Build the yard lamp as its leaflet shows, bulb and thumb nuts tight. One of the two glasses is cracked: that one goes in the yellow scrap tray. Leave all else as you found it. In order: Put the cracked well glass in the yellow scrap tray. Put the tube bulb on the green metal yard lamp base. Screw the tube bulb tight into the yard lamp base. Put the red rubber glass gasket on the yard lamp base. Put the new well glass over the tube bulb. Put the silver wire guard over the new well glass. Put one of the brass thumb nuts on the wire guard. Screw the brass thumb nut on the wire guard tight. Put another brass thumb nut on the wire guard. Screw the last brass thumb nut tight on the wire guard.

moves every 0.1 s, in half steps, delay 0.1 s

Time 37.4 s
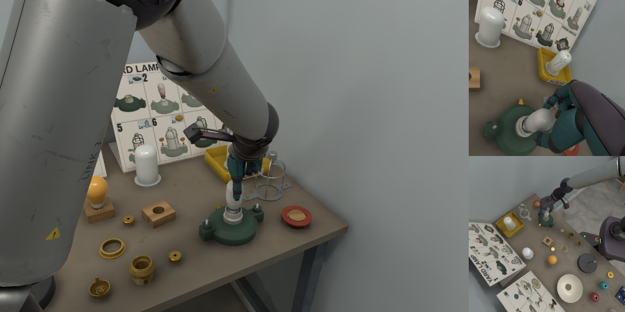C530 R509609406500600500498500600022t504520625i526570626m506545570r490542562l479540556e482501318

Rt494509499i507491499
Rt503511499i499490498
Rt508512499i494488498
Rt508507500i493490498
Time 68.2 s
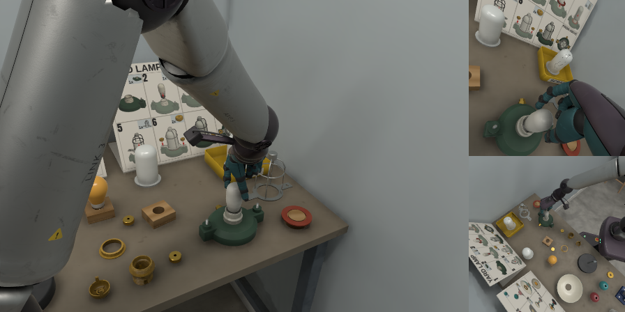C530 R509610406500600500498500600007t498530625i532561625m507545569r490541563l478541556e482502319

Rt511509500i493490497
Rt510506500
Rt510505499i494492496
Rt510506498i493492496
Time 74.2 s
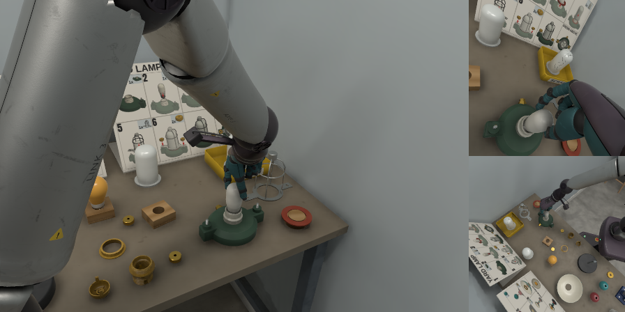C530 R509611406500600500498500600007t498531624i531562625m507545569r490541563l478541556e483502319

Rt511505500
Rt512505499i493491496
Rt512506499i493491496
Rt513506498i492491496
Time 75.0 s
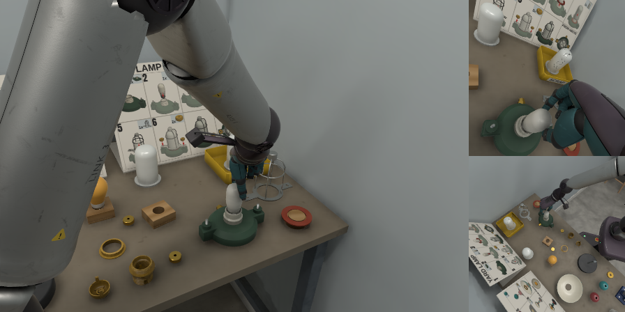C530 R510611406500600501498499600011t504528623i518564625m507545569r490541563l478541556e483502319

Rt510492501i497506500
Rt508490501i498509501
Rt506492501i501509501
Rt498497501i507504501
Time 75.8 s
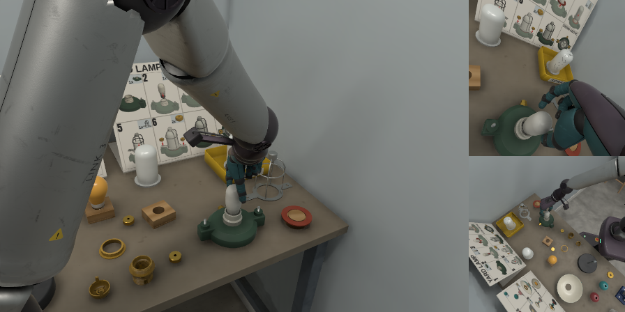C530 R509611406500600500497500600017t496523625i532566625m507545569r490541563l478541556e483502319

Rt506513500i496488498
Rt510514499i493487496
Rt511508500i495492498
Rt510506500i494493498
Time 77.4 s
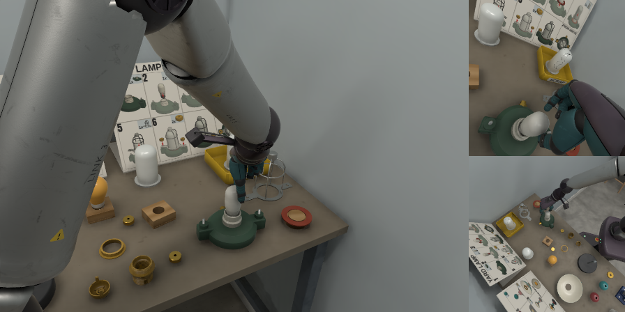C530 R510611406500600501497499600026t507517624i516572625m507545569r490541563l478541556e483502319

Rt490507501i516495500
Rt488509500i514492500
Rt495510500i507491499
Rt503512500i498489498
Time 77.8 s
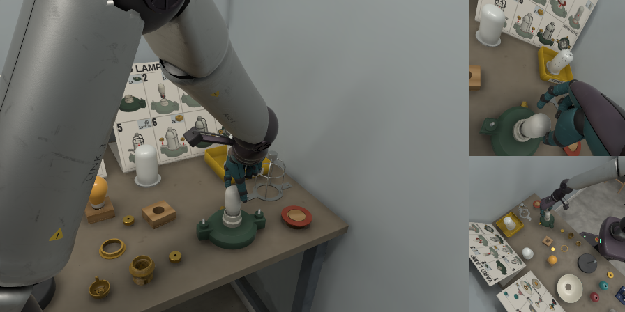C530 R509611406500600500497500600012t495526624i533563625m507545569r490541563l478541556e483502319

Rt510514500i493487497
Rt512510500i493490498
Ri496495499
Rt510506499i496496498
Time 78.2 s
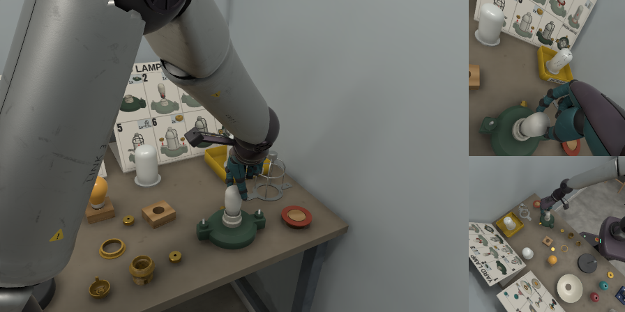C530 R510611406500600501498499600005t500530625i528557624m507545569r490541563l478541556e483502319

Rt510506499i495497498
Rt512506499i495497498
Rt513506498i495498498
Rt514506498i495498498
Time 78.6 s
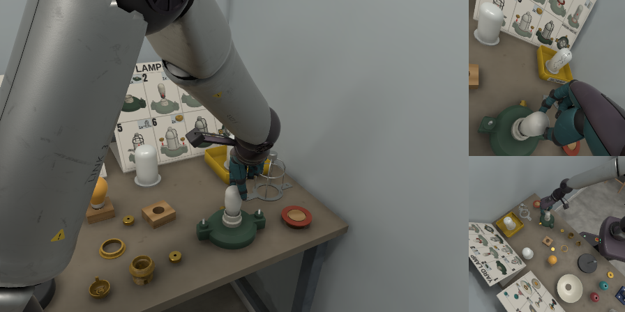C530 R510611406500600501498499600005t504530623i522558623m507545569r490541563l478541556e483502319

Rt514506498i495498499
R492498500500500500500i496498500
Rt508492502i496510503
Rt507489502i497513502
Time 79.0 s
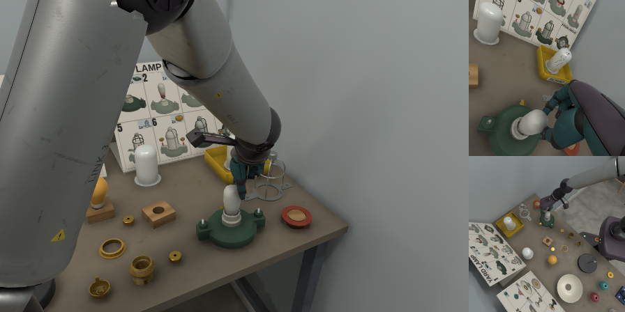C530 R510611406500600501498499600007t507530623i516559624m507545569r490541563l478541556e483502319

Rt507487502i498514502
Rt506494501i502508500
Rt498500500i509502500
Rt491505500i514496500
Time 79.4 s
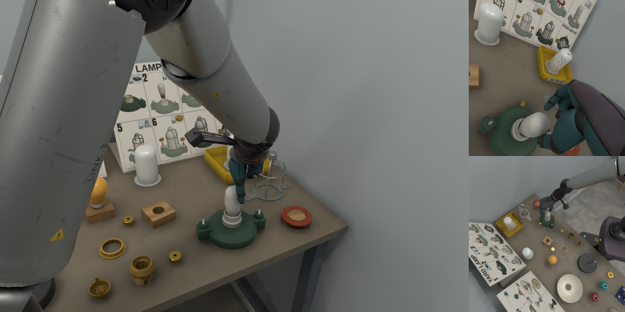C530 R510611406500600501498499600027t506517624i518572625m507545569r490541563l478541556e483502319

Rt488509500i515492500
Rt492510501i510491500
Rt500511500i501490499
Rt508514500i495488498
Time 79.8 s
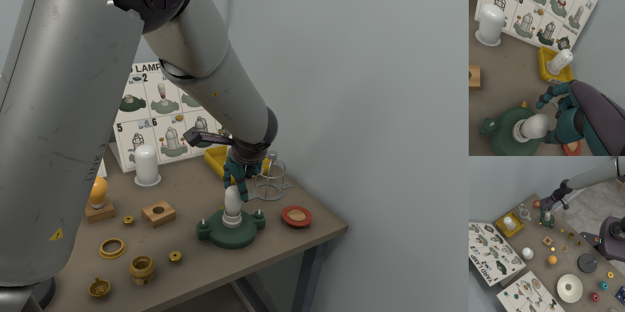C530 R509611406500600500498500600013t495526625i533563625m507545569r490541563l478541556e483502319

Rt511514499i493487496
Rt511507500i495493498
Rt510505500
Rt510505499i495497498
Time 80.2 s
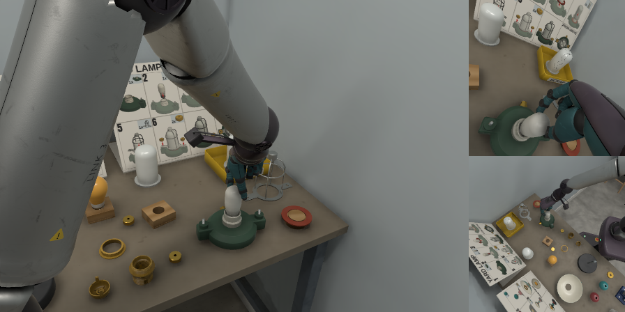C530 R510611406500600501498499600004t500531625i527556624m507545569r490541563l478541556e483502319

Rt511505499i495498498
Rt512505498i495498498
Rt513505499i495499499
Rt514505498i495499499
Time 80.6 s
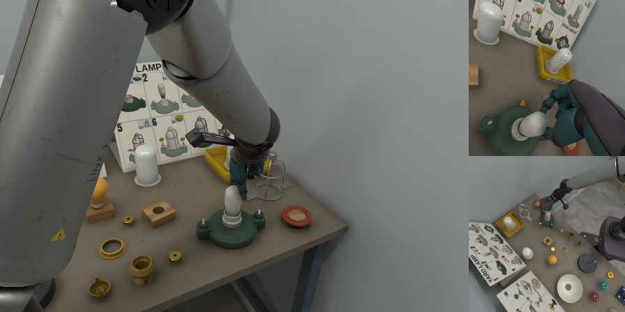C530 R510611406500600501498499600004t504531623i520557623m507545569r490541563l478541556e483502319

Ri495499500
Rt513505499
Rt508501500i498502500
Rt507492501i499509501
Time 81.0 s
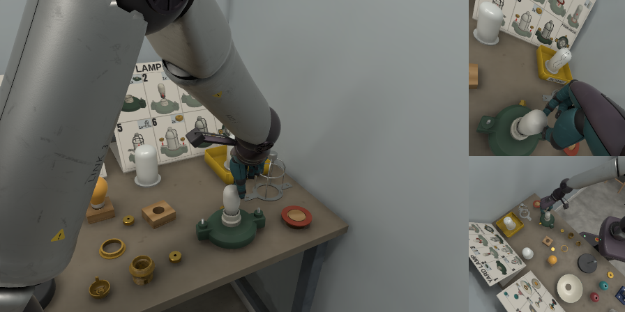C530 R510611406500600501498499600005t507531622i516558623m507545569r490541563l478541556e483502319

Rt506486502i498515502
Ri499514502
hold
hold
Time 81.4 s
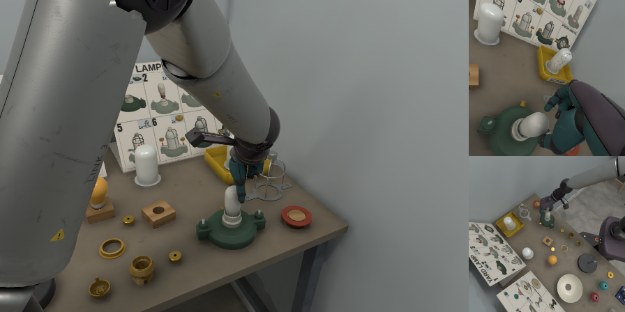C530 R510611406500600501498499600027t507516624i515573625m507545569r490541563l478541556e483502319

hold
Rt500501500
Rt504502500i500501500m500499502r500500501
Rt507503500m500499505r500500502l500498503
hold
Rt511501501i500503501r500500502
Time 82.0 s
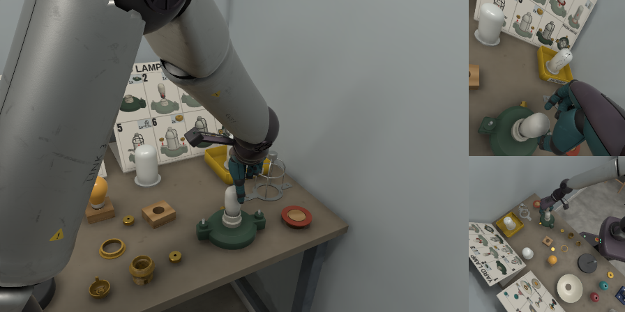C530 R510611406500600500498500600027t507516624i515574625m507544574r490541564l478539558e483502319

R496500499t512501501i500503500l501500501
Rt513502501i500502500
R496498499t513503501
Rt513503500
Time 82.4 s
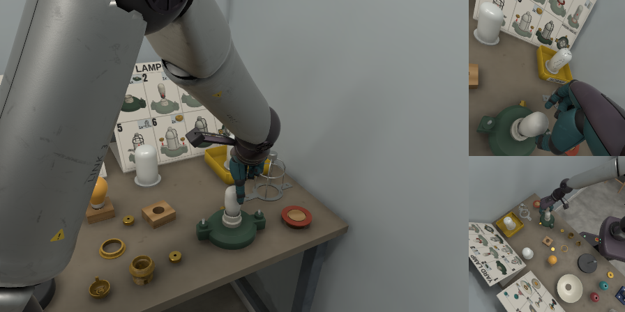C530 R511611406500600501498499600029t511516624i515577625m507544574r490541565l479539559e483502319

Rt513503500r500499501
Rt513504500
hold
hold
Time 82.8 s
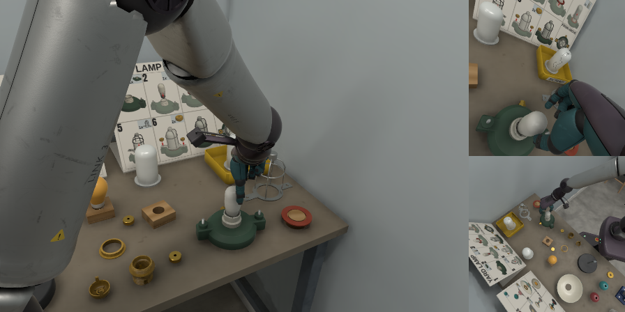C530 R511611406500600501497499600030t514514625i515577625m507544574r490540566l479539559e483502319

R489500500t505503500i500495500
R492500500t502502500
R494500497t501501500
R497500497500500500500i500495500
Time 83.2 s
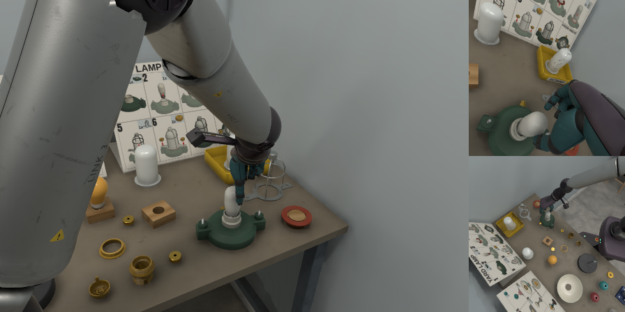C530 R510611406500600500497500600029t512513625i515572625m507544574r490540566l479539559e483502319

hold
R499500499i500496500
Ri500495500
hold
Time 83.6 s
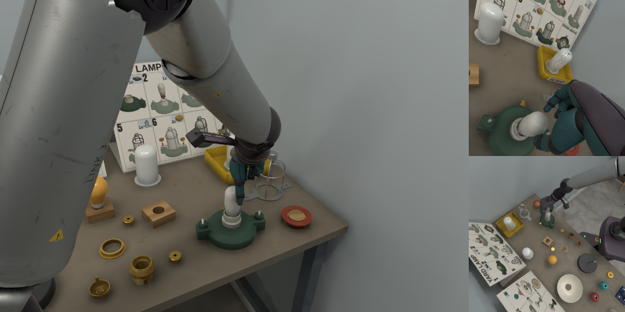C530 R510611406500600500497500600026t512513625i515566625m507544574r490540566l479539559e483502319

Ri500495500
Ri500495500
Ri501495500
Ri501495500
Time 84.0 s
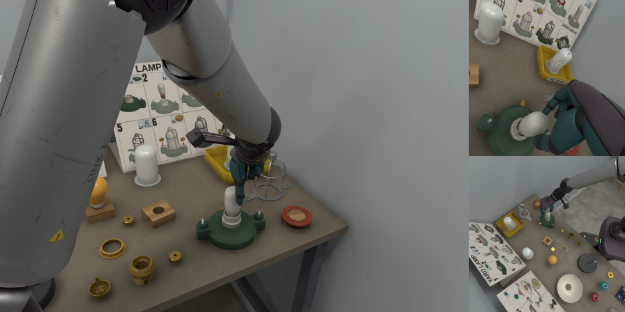C530 R510611406500600500497500600024t512513625i515561625m507544574r490540566l479539559e483502319

Ri501495500
Ri500495500
R500498497i500495500
Ri500495500
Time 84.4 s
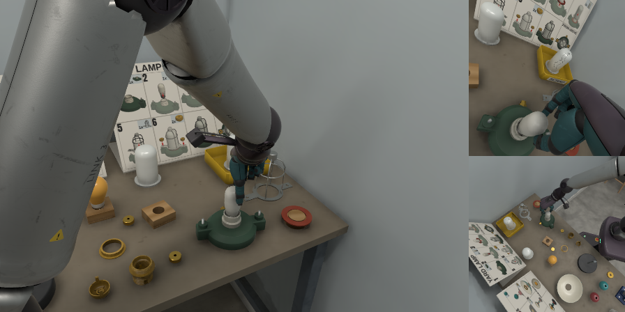C530 R510611406500600500497500600021t512513625i516556626m507544574r490540566l479539559e483502319

R500500497t503508499i501496498r500500499
Rt503513498i502492496m500500497r500500498l500500498
R499502499t503517497i502487494r500500497
R499502499t503516498i502487495m500500497r500500497l500500497
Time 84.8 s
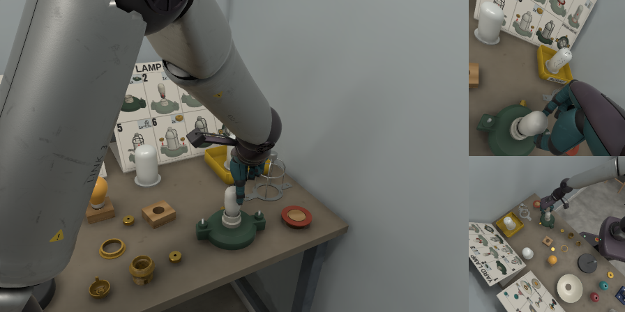C530 R511611405500600500497500600017t512517624i516556625m507544572r490540565l479539558e483502319

R499502499t504515498i502487495m500500497r500500497
R499504499m500500497r500500497l501500498
Rm500500497r500500497l501501498
hold
Ri502488496m500500497r500500497l500500498
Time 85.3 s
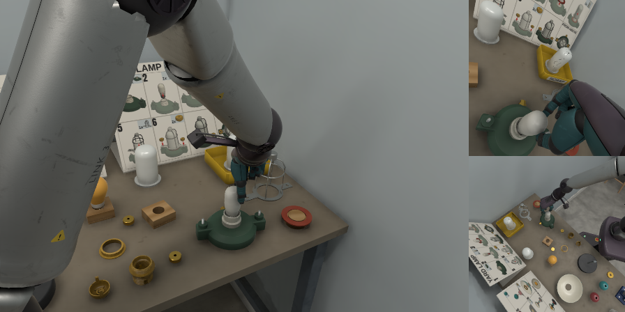C530 R511611406500600500497500600014t511520624i516554625m507544568r490540560l479540554e484502319

hold
R497502497m500500497r500501497l500500498
hold
R499502499m500500497
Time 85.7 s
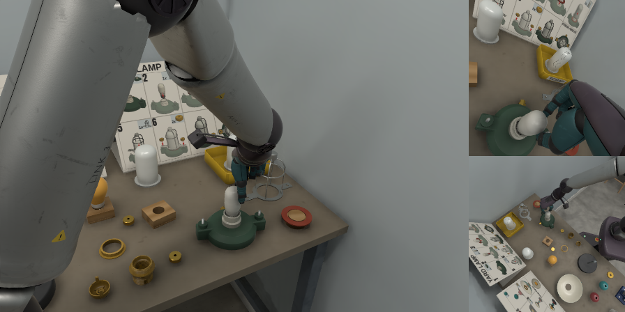C530 R511612406501600500497500600012t511521623i516553625m507544565r491540557l479540552e484502319

Rm500501498r499501499l500501499
hold
R496502499t504512499i502487496r499501499
hold
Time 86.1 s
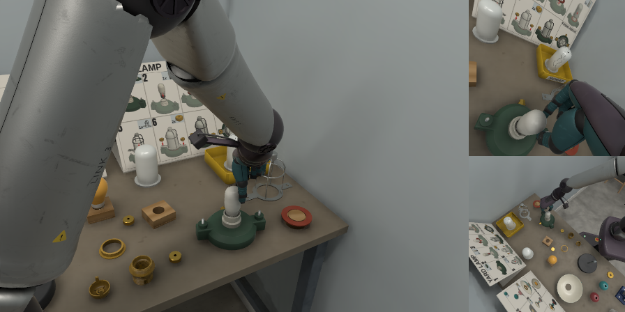C530 R512612406501600501497499600010t511523624i517552625m507545563r490541556l479541551e484502319

R497502497
Rr500502499l500501499
R496502499
R496502499
R496504499t504512497i502488495
R497502497i502487495
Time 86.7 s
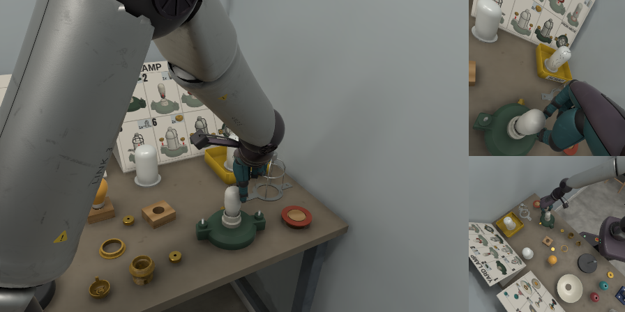C530 R512612406501600501498499600006t511526624i517550625m507545563r490543555l478542550e484503319

R497502497
R496502499
R496502499
R496502499
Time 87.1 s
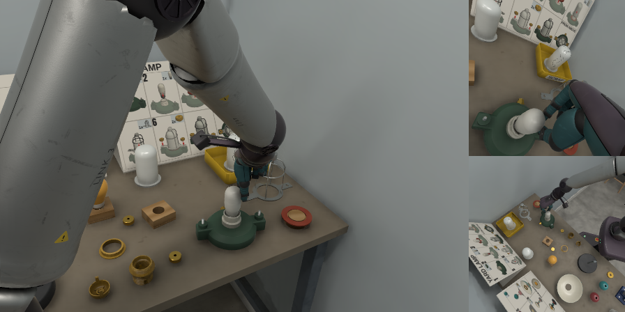C530 R513612406501600501498499600002t511529623i517547624m507545563r490543555l478542550e485503319

R496502499
R496502499t504509499i502488495
R496502499
R497504497t504506499
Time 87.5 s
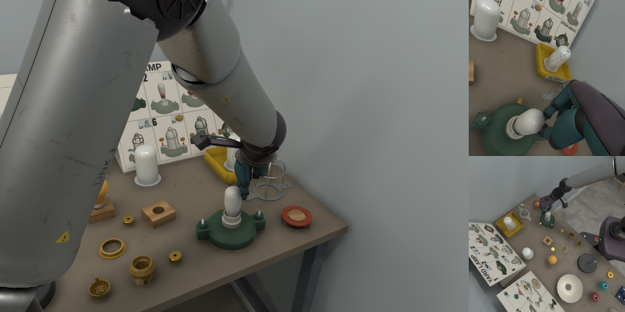C530 R513612406501600501498499600000t513535622i521545624m507545563r490543555l478542550e485503319

R496504496
R496504496
hold
hold
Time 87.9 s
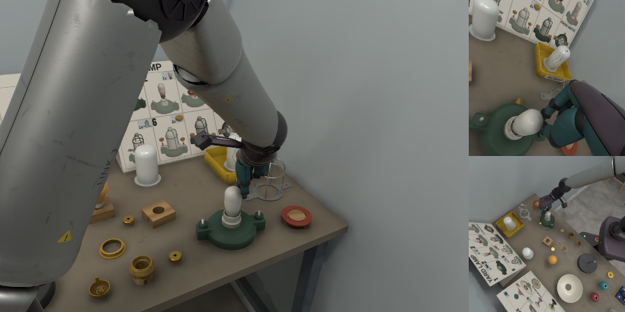C530 R514612407501600501498499600000t514536622i522544624m507545563r490543555l478542550e486503320

R494502494
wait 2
R497502497499504501500
R500502500499516501500
R500504500499528501500
R499502499500536500500t502507499
R499502499500540500500
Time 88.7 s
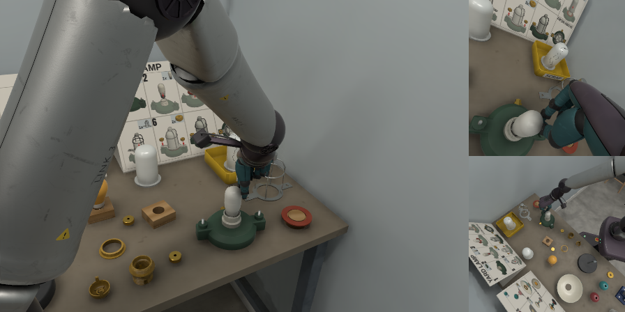C530 R514613407500600500507500600000t514535622i521543623m507545563r490543555l478542550e483503321

R497502497500540500500
R499502499500540500500
R499502499500536500500
R499502499500532500500
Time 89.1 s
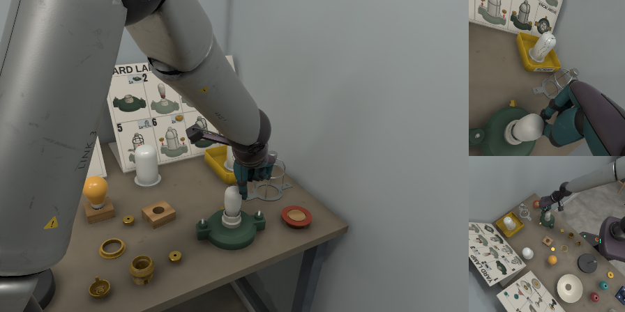C530 R514613407500600500529500596000t512536622i521543623m507545563r490543555l478542550e475501325

R499502499501528499500t504506498
R499502499501528499500i498495498
R499502499499526499500
R499502499499526499500
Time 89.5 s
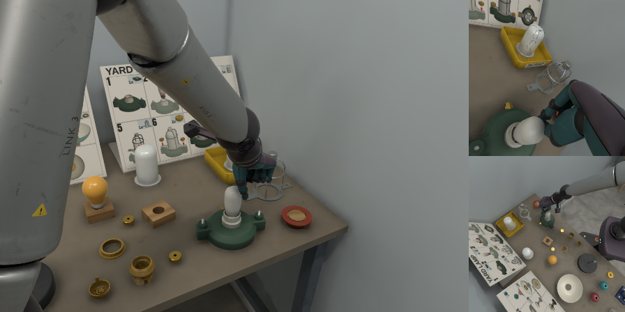C530 R515613407500600500546500589000t510537622i519543623m507545563r490543555l478542550e468500329

R499498499500498500500
Rt506506499
hold
hold
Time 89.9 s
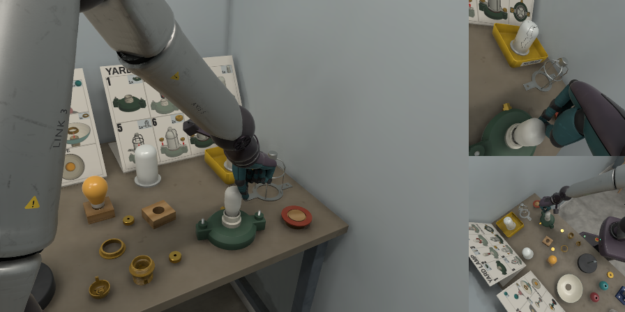C530 R515613407499600500545500589000t510537622i519543623m507545563r490543555l478542550e469500329

hold
hold
Rt506505499i500498499m500500501r500499502l500499501
Rt506502501i499506502m500499505r500497503l501498505
Rt505500502i497514503m499499509r500498508l501497506
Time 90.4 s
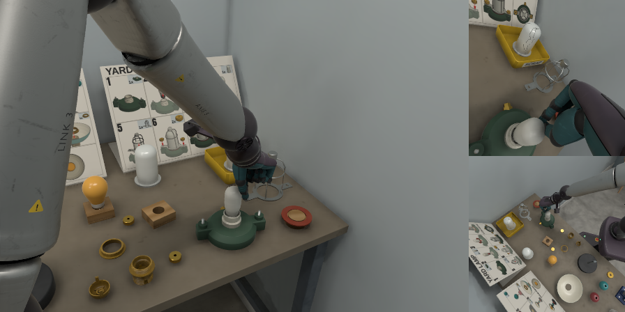C530 R515613407500600500545500589000t510537622i519543623m507545564r490542556l478542551e469500329

Rt505499502i497516503m499501507r500498508l501498507
Rt506499501i498513502m500500506
R499500499t507499501i499507500r500500502
Rt507499501r500500502l500500501
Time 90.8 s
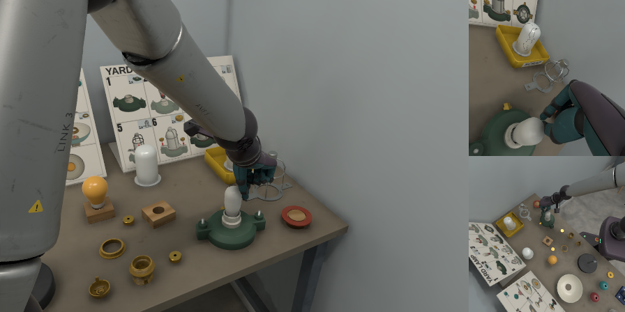C530 R515613407500600500545500589000t512537624i516555627m506544573r490540565l479539559e469500328

Rt507499501l500500501
Rr500500501
Rt507498501
hold
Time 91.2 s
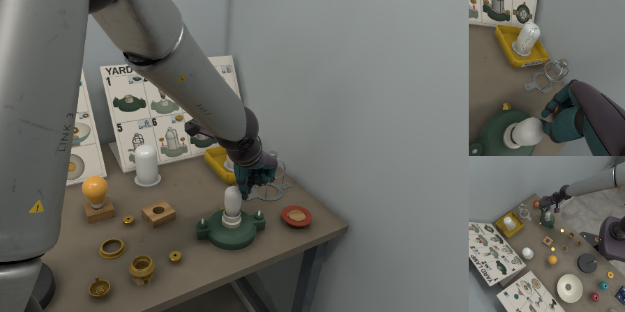C530 R515613407500600500545500589000t515537624i516557625m507544574r490540566l479539560e469500328

Rt506497501
Rt506497501
Rt506496501
hold
hold
Rt506496501
R493500499
R493498499
Rt506495501
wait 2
R493500499500500500500
R492500497500498500500
R489500497
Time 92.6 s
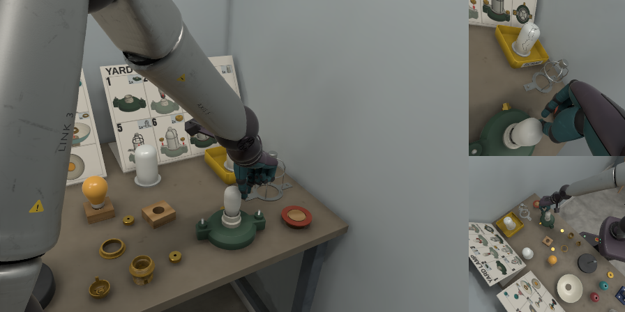C530 R515613407500600500545500590000t515537624i516557625m507544574r490540566l479539560e469500328

R499498499500500500500
Rt506494501
R501500499
hold
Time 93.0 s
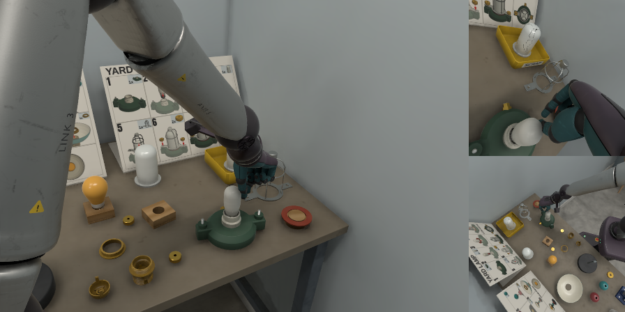C530 R515613407499600500544500590000t516536624i516557625m507544574r490540566l479539560e470500328

hold
R494500497500504500500t504483500i499510500
R494500497500508500500t504481500
R494500497500510500500t504480500
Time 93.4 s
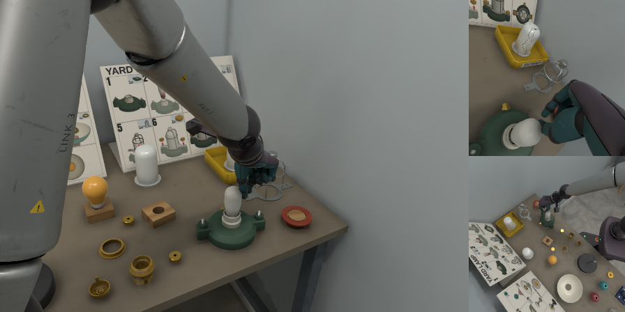C530 R516613408499600500545500589004t517534624i516562625m507544574r490540566l479539560e469500329

R493502496500512500500t503482500
R493504496500512500500
R493504496501512499500t504487501
R493504496501512499500
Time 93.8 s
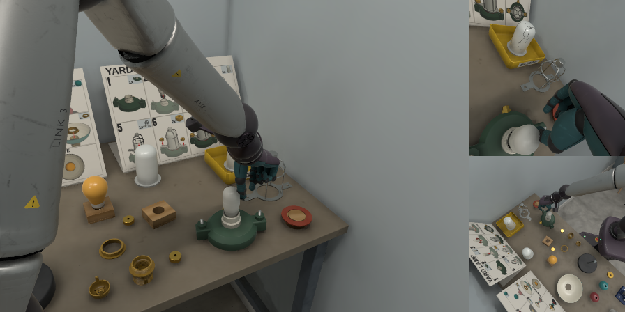C530 R516612408499600500550500586016t515524622i515567625m507544574r490540566l479539560e465500331

R493506496500512500500
R493506496500512500500t505491502
hold
Rt505492502
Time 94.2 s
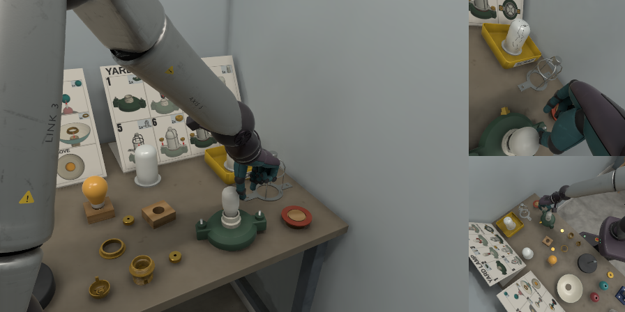C530 R516612408499600500556500583017t515523623i515567625m507544574r490540566l479539560e462501332

R490506496t506492502
Rt506493502
hold
Rt507493502
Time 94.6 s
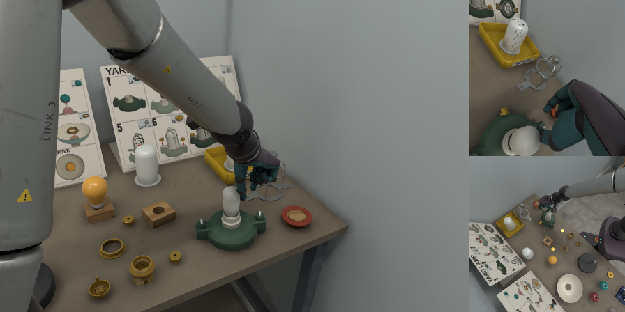C530 R516612407499600500556500583015t514525624i515567625m507544574r490540566l479539560e462501332

R499498499500500500500
hold
hold
Rt507493500
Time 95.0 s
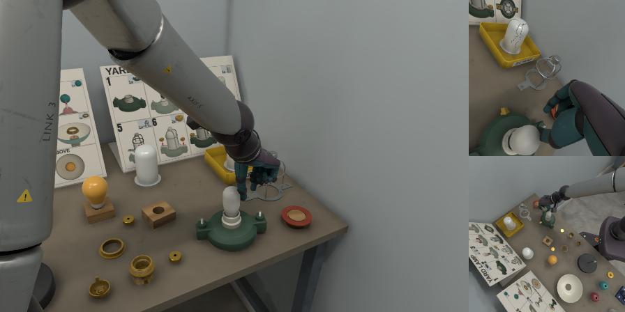C530 R517612407499600500556500583015t514525625i515567625m507544574r490540566l479539560e462501332

Rt508494500
hold
hold
Rt507494500
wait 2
Rt506494501
Rt506495501
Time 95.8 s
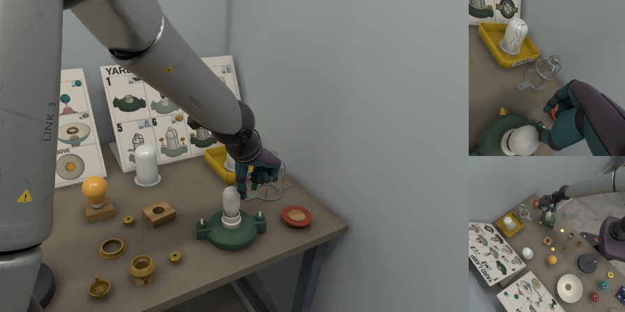C530 R517612407499600500556500583014t516526624i515567625m507544574r490540566l479539560e462501332

hold
Rt505495501
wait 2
R493500499500496500500
R490500499500488500500
R487500499500482500500
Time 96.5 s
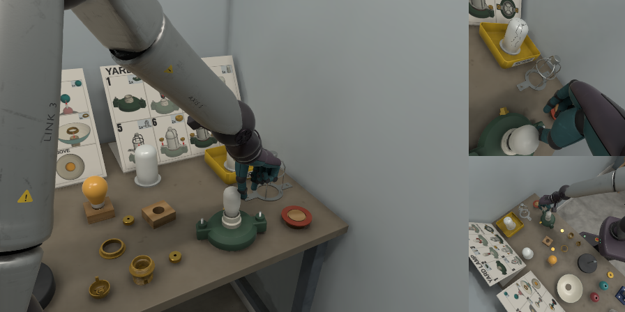C530 R517612407499600500554500584014t515526624i515567625m507544574r490540566l479539560e464500332

R486500497500478500500t505494501
R501498499500506500500
hold
hold
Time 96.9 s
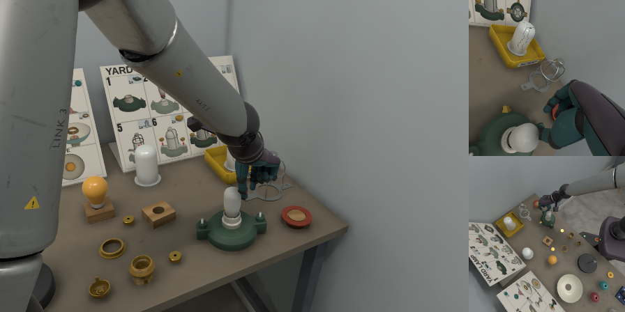C530 R517611407499600500552500586014t515527625i515567625m507544574r490540566l479539560e465500331

hold
hold
R494502497500516500500t506494500
R493502499500532500500
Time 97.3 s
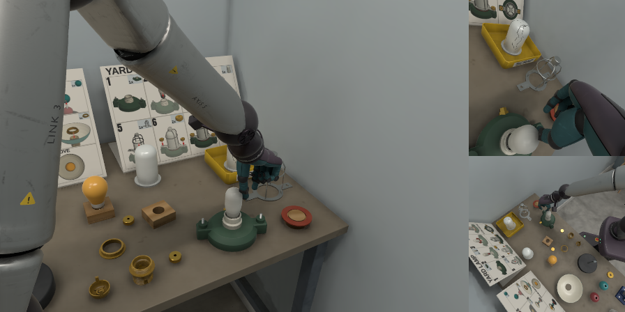C530 R518611407499600500556500583014t515526624i515567625m507544574r490540566l479539560e464500332

R492502497500546500500
R490502499500552500500
R492502500500554500500
R490502501501550499500t509493501
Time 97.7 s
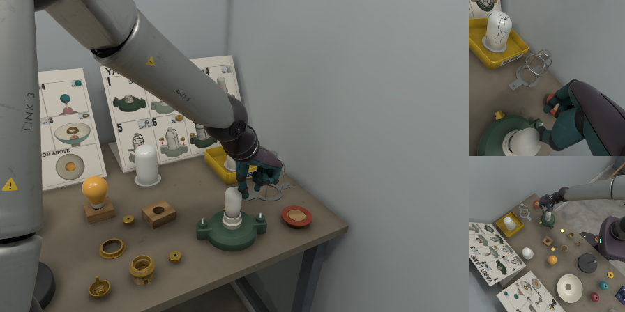C530 R518611407498600500574501567013t512527623i515567625m507544574r490540566l479539560e449503340

R490504501500536497500
R489504503t510492502
R490506501500510497500t511491502
hold
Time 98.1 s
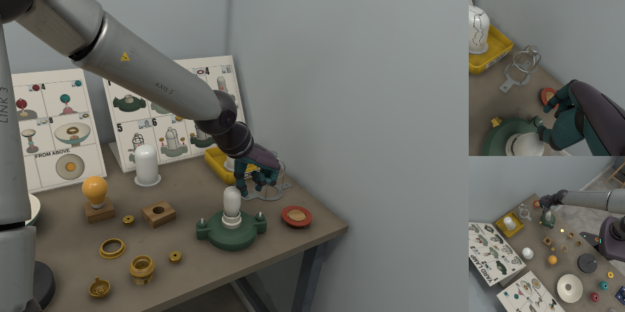C530 R518611407499600501584501555012t513528624i515567625m507544574r490540566l479539560e440507345

Rt512490502
R490508501
R493508501t504502501i500495500
R494506500t501504500
R499504499500500500500t500504500i500495500
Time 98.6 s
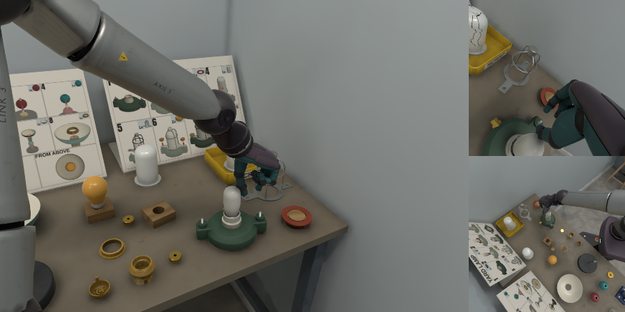C530 R517611407498600501584501554007t517532624i515565625m507544574r490540566l479539560e439508346

R503498494t499502500i501495500
Rt499502501i500495500
R504498496500500500500i500495500
R503498497t499503500i500495500
